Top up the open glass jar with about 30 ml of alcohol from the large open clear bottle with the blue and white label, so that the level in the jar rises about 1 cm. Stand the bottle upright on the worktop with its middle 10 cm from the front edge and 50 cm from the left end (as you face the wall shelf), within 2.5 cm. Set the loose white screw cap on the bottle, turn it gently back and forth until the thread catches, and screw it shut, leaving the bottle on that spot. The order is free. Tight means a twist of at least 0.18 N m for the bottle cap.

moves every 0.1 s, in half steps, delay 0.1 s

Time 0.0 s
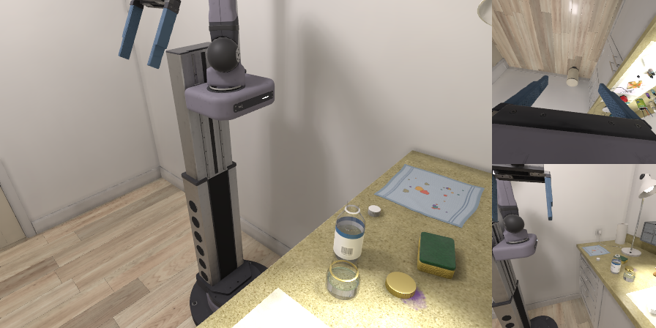C529 R436542440461586467568503427128e483484537

hold
R511506493499506496500
R527514481495514491500
R547526466490526484500
R569538451485538478500
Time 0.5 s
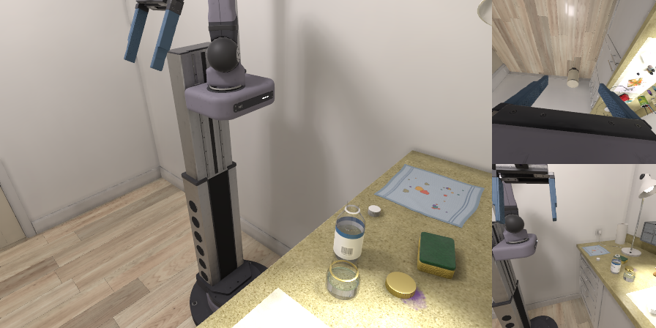C529 R440544437463587468562498422128e482483535

R585546441481548473500
R592548436480550469500
R594550436478552469500
R592548436478552469468
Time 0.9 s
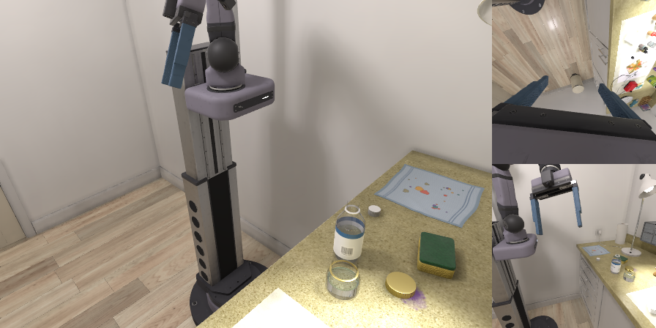C529 R458553424469589467529476407128e480483525

R595548438478550469500
R600550445478550467500
R605552456478552467500
R610554465478552467500
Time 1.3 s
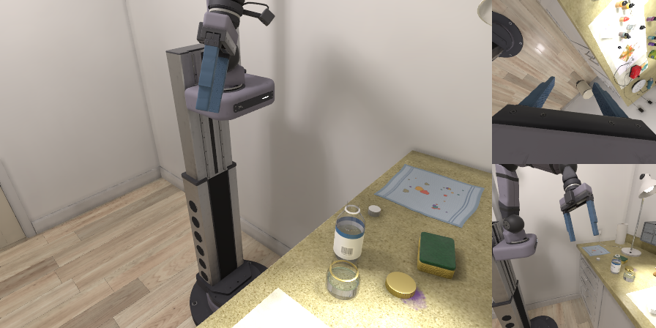C529 R479564411476590463485459410096e482484512

R614554467478552469500
R614554467478552469500
R613554469478552469500
R611554471478552467500
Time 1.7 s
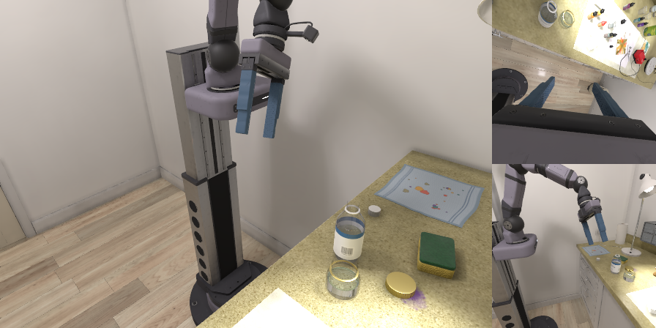C529 R504576403481588457444454431096e489487502

R605554482478552467500
R598554495478552469500
R593556511476552468500
R588558522478552467500
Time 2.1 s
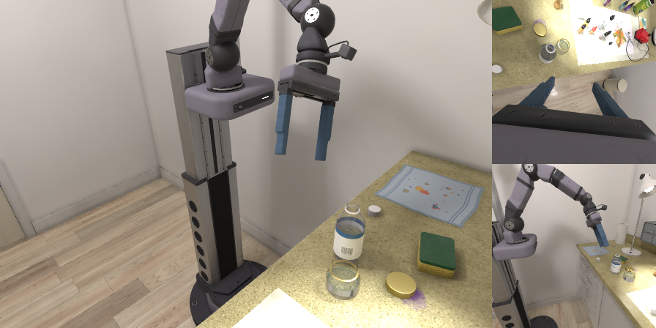C529 R526588400482584449414462467096e500493494

R585560530478552467500
R584558532478552467500
R581560527478550469500
R574564520480550469500
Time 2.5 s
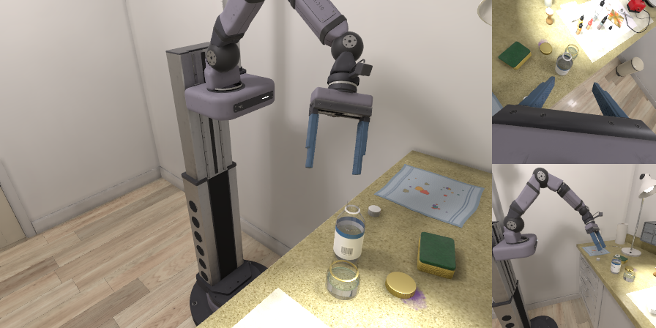C529 R545601406481580443402482508096e512499491

R553564497483540475500
R522560469490524484500
R502548458495510491500
R491532462
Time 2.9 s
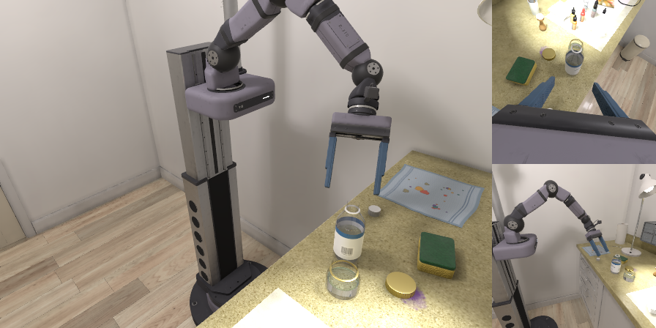C529 R554614404478577440406498533096e525511487

R493518477498500498500
R495508489
R499502494
hold
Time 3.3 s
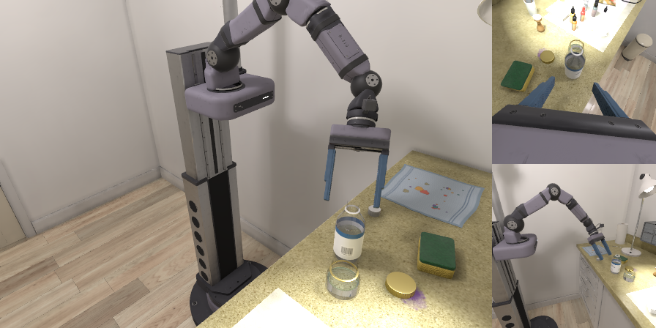C529 R553618399478576439406500534096e525515483

hold
hold
R496510487
R492520473
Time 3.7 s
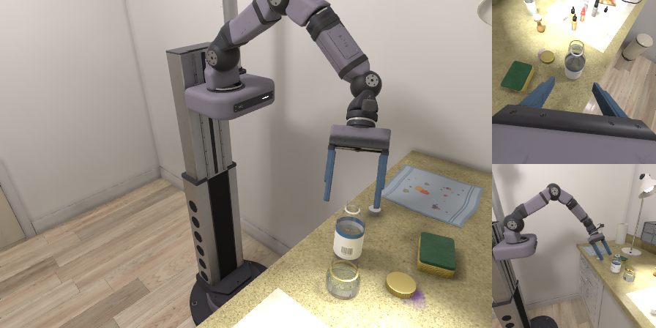C529 R553618399479576439406500533096e525515483

R488532458502500500500
R485536447
R484540443
R486538444
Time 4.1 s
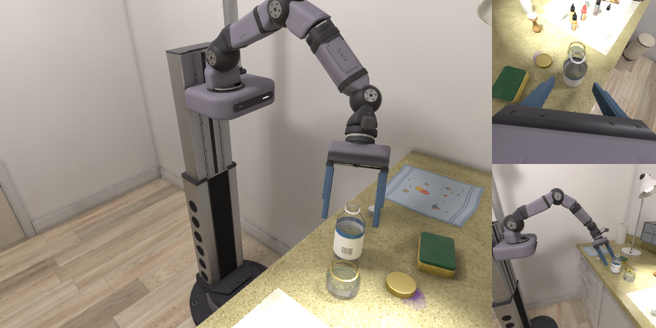C529 R550625389478577440406499534096e525522477

R486532452
R489526460500500500476
R492520471
R495514481
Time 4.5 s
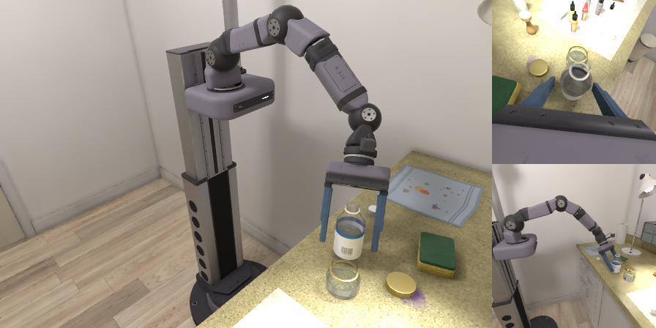C529 R547632379478577440406499534079e524531471

R497506490
R499502496
hold
R500500500500500500460
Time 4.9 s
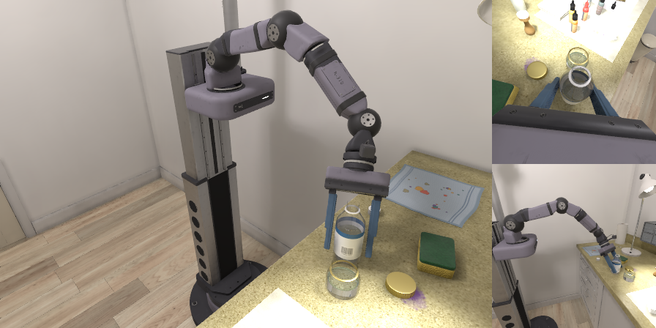C529 R546633378478577440406499534072e524534469

R500500500500500498460
R500500500500500498460
R500500500500500500490
R502498500500500500490
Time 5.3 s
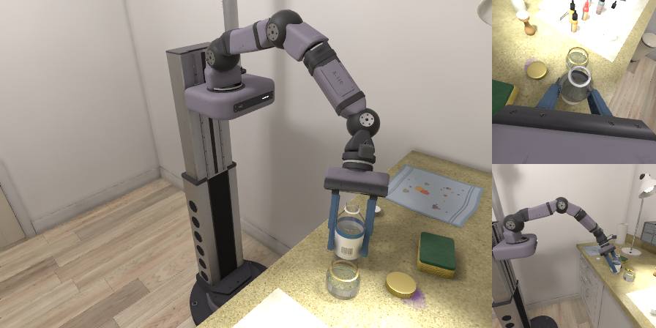C529 R546633378479577440406500534058e523534469

R502484500500500500490
R500468500
R500466500
R500474500
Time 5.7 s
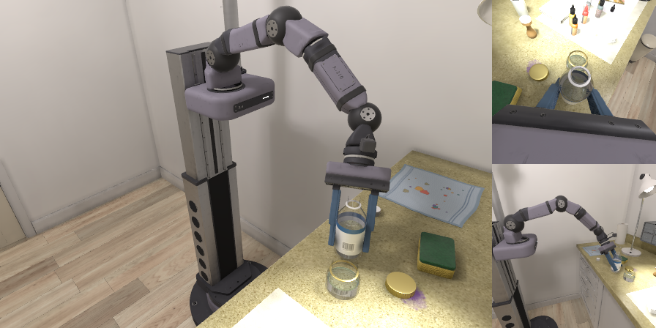C529 R546629377479577440406500534058e523531470

R500484500
R500492500
hold
hold
